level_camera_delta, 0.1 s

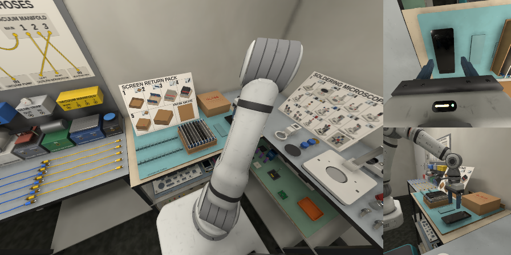R 286 506 581, -1 100 0, -92 -1 -39, 68. Base. Head -23 46. Camera 612, 0 72 69, 100 0 0

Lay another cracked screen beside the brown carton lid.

R506523503500500499509
